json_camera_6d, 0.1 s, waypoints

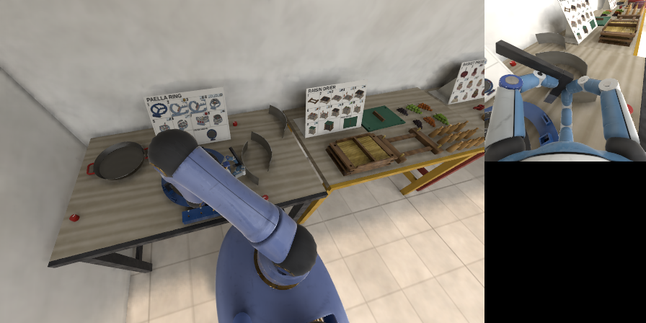R -9 15 799, 63 -46 63, 52 85 10, 11, tips 0 -20 133, 5 7 131, -8 8 130. Base. Camera 808, 0 -59 -81
{"arm": {"position": [-0.009, 0.015, 0.799], "rotation": [0.583, -0.262, -0.769, 0.518, 0.849, 0.103], "gripper": 0.011, "thumb": [0.000, -0.020, 0.133], "index": [0.005, 0.007, 0.131], "middle": [-0.008, 0.008, 0.130]}, "base": [0.000, 0.000, 0.000]}

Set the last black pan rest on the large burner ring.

{"arm": {"position": [-0.073, 0.032, 0.813], "rotation": [0.128, -0.662, -0.738, 0.938, 0.322, -0.126], "gripper": 0.000, "thumb": [0.000, -0.012, 0.128], "index": [0.000, 0.000, 0.125], "middle": [-0.005, 0.002, 0.126]}, "base": [0.000, 0.000, 0.000]}
